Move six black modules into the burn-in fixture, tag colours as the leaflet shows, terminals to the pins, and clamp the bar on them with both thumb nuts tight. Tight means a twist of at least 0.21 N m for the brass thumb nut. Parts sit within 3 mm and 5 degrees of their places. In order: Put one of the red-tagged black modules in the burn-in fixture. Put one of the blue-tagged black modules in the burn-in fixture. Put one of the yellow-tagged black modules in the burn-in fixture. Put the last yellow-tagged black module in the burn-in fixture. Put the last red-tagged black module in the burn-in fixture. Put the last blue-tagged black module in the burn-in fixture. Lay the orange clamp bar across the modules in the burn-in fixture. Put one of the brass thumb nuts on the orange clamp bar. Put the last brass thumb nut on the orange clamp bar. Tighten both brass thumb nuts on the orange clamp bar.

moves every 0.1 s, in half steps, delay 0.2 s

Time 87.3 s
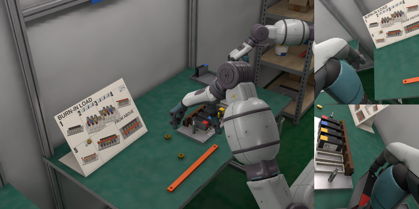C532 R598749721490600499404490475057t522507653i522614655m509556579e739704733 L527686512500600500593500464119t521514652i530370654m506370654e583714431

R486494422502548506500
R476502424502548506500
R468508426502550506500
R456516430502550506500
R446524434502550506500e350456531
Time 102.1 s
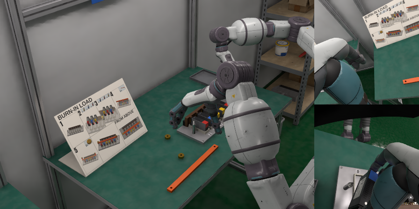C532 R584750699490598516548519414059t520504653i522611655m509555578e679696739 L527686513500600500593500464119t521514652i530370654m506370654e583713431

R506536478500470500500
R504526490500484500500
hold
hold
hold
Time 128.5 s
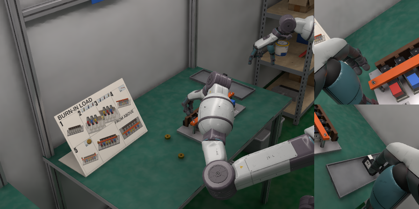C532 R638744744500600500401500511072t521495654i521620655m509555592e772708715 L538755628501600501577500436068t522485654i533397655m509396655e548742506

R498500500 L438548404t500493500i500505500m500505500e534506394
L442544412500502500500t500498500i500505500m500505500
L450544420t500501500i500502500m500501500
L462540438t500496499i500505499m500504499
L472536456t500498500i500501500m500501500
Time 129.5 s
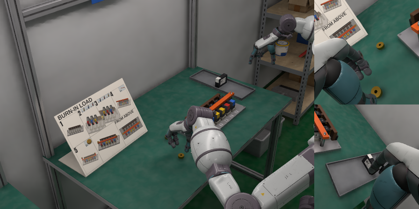C532 R639744744500600500401500511072t521495654i521620655m509555592e772708715 L517773595501600500576500435044t522474654i533410655m509410655e562744467

L500518500498500502500
L502536500
L502544500
L500542498e510510492
L502534498
L502526498
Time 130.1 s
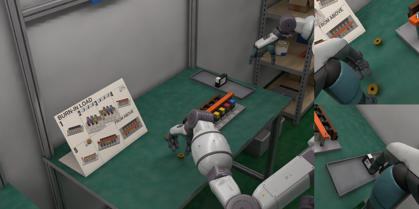C532 R639744744500600500401500511072t521495654i521620655m509555592e772708715 L517778595500600499576500435044t522474654i533410655m509410655e563746467

L500514500
L498506500
L500502500
hold
Lt500498500i500503500m500502500
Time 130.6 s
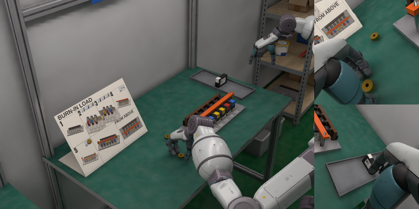C532 R639744744500600500401500511072t521495654i521620655m509555592e772708715 L517784594500600499576500435044t522474654i533410655m509410655e564748466

Lt500494500i500506500m500505500
Lt500491500i500509500m500508500
Lt500489500i500510500m500510500
Lt500490500i500506500m500511500
Lt500496500i500506500m500505500
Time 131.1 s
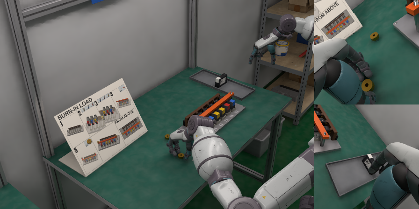C532 R639744744500600500401500511072t521495654i521620655m509555592e772708715 L517784594500600499576500435029t522467654i533418655m509416655e564748466

Lt500499499i500502499m500501499
Lt500493497i500504498m500502498
Lt501487496i499506498m500505498
Lt501489498i499505499m500504499
Lt501491498m500505498
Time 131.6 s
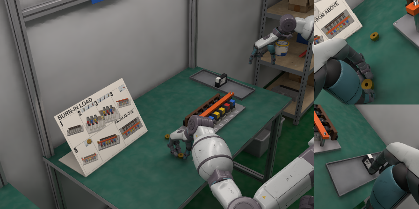C532 R639744744500600500401500511072t521495654i521620655m509555592e772708715 L517784594500600499576500435020t522463653i534423654m509422654e564748466

hold
hold
L500496500
L500490500
L500482500
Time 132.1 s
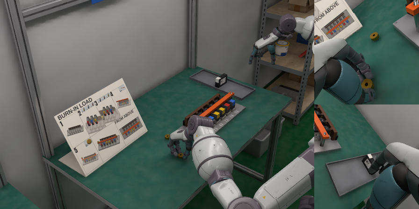C532 R639744744500600500401500511072t521495654i521620655m509555592e772708715 L517784594500600499576500435019t522462653i534423655m509422654e564748466

L500474500
L500468500
L500466502
L500470502
L500478500
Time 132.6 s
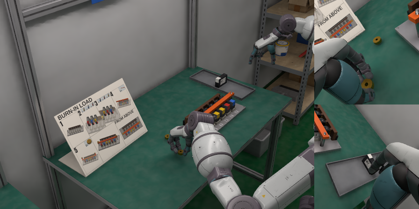C532 R639744744500600500401500511072t521495654i521620655m509555592e772708715 L517778594499600499576500435019t522462653i534423655m509422654e563746467

L500488500
hold
L500498500
hold
L504498502
L518492516
L538484532e486500524
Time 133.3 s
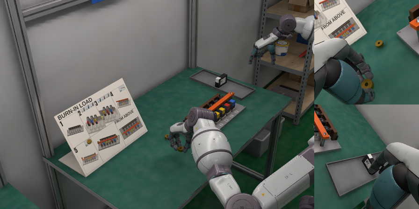C532 R639744744500600500401500511072t521495654i521620655m509555592e772708715 L517774594500600499576500435019t522462653i534423655m509422654e562745467

L558474548t500490497i499506498e480500540
L574466560t500491498m500504499e474502556
L584462568t500489497m500505498e472504570
L588462570t501488497i499506498e470506582
L590460572t501486496i499507498m500506498e470502592
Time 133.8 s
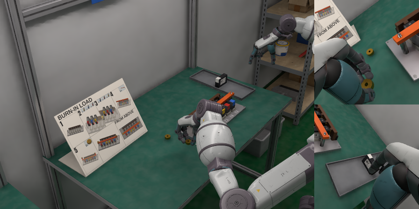C532 R639744744500600500401500511072t521495654i521620655m509555592e772708715 L529769604500600500576500435019t522462653i534423655m509422654e558745475

L592460574e470500598
L590458574e474496608
L588462576e477496614
L584468582e481494620
L578476588e489494626
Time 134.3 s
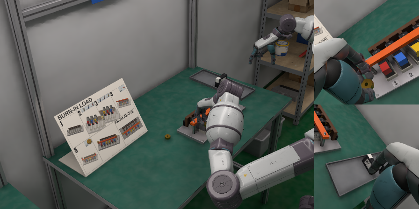C532 R639744744500600500401500511072t521495654i521620655m509555592e772708715 L552759623499600500576500435018t522462653i534423654m509422654e551745500

L568484596e497494628
L560492602e505494628
L552498608502500500500e511494622
L547500612e500450608
L545502614e490398596
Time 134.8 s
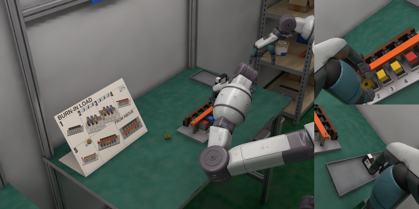C532 R639744744500600500401500511072t521495654i521620655m509555592e772708715 L571754647500600499576500435018t522462653i534423654m509422654e548744533

L541502614e496390594
L539504612e516434598
L540508610e532478600
L538510604e538496592
L536512592e534480580
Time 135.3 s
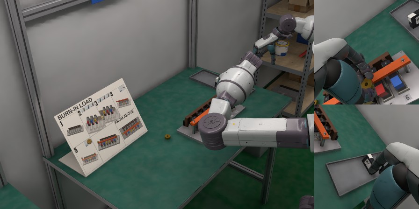C532 R639744744500600500401500511072t521495654i521620655m509555592e772708715 L583754677499600499576500435018t522461653i534423654m509422654e549725561

L528518570e522462556
L518522546e512458534
L506516522e504474514
hold
hold
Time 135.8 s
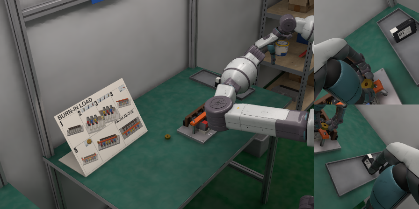C532 R639744744500600500401500511072t521495654i521620655m509555592e772708715 L591759698499600499576500435018t522461653i534423654m509422654e557718580

Lt501492498i499505499m500505498
L500500500
L500504500502500498500e498494498
L500508500e496486496
L498508500e496476498
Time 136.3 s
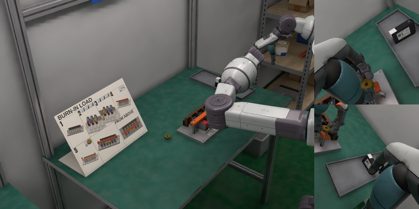C532 R639744744500600500401500511072t521495654i521620655m509555592e772708715 L591759699500600500576500435019t522462653i534423655m509422654e557717580

L500506500e496478498
L500506500t500491498e498488498
L500508498
L500506500
L500506500
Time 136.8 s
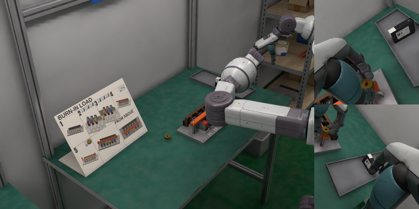C532 R639744744500600500401500511072t521495654i521620655m509555592e772708715 L591761699500600501576500435019t522462653i534423655m509422654e556713579

Lt500489497
Lt501488497i499506498m499505498
Lt501487497i499507498m499506498
hold
L498504500500504500500t501484495i498508497m500507497
L498502498500526500500t501479493i498510496m500510496
L498502498500552500500t502478493i498511497
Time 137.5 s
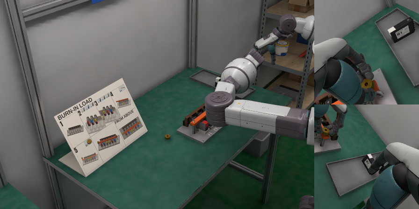C532 R639744744500600500401500511072t521495654i521620655m509555592e772708715 L591762699500600501576500435018t522462653i534424655m508423654e556713579

L496502498500576498500t501478493e472502444
L496502498500592498500i498512496e470466444
L496502498500590498500e474444452
L496500498502582498500e484462468
L496500500502576498500e492468482
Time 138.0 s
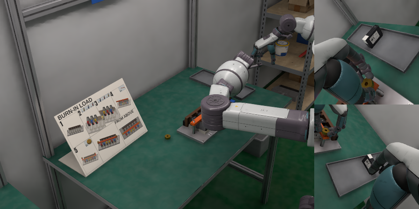C532 R638744744500600500401500511072t521495654i521620655m509555592e772708715 L590762699500600500526500404016t524460653i534423655m509423654e551711569

L496500500502574498500e498476496
L496500500500570498500
L496500500500568496500
L496502500500572498500e516552532
L496502502500576498500
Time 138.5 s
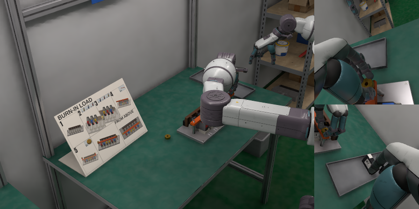C532 R639744744500600500401500511072t521495654i521620655m509555592e772708715 L590762699500600500461500408016t524460653i534423654m509423654e549704566

L496502502498580500500t499484495i498509497m500508497e534532564
L496502502498580500500t499495499i499503499m500503499e536496568
L498500502498572500500t500501500i500501500m500501500
L498500502498546500500i500499500m500499500e528490548
Lt500501500
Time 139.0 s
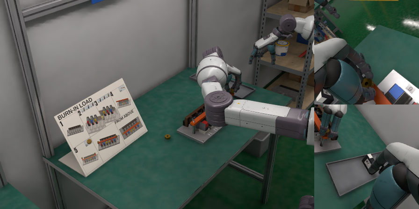C532 R639744744500600500401500511072t521495654i521620655m509555592e772708715 L590762699501600500411501454018t524460653i535422655m509422654e555713578

Li500499500m500498500
Lt500503500i500498500m500497500
Lt499507500i499493500m500493500
Lt498508500i499491499m500490500
Li499495500m500494500
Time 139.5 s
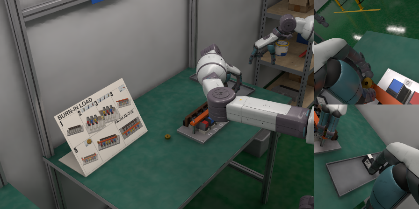C532 R639744744500600500401500511072t521495654i521620655m509555592e772708715 L589762699501600499406501467024t524464653i535419655m509419654e559712585

Lt499503500m500498500
L498496498t499502500
L496476496500498500500t499504500i500498500m500498500
L490452492500490500500
L470438478500472500500i500498500e470462454
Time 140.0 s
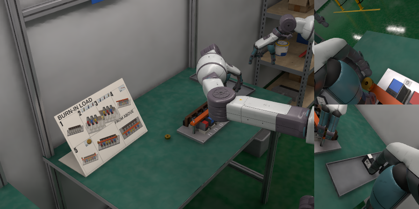C532 R639744744500600500401500511072t521495654i521620655m509555592e772708715 L589761699501600499406500466038t522471653i534412655m509412654e559711585

L448438460500452500500e452454416
L430456446500438500500e445460386
L424478440500430500500e449466376
L424494442502426498500e457462378
L428496446502424500500e467454382
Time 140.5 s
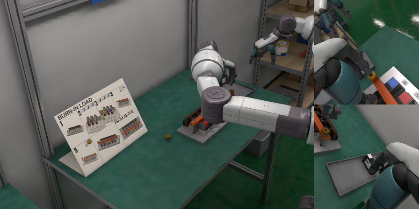C532 R639744744500600500401500511072t521495654i521620655m509555592e772708715 L578748690500600499425499434043t521474653i534410655m509410654e550702569

L432502448500422500500e476450392
L436498450502422500500e486438406
L438498450502422500500e494428420
L438498450500422500500
L440504450500420500500
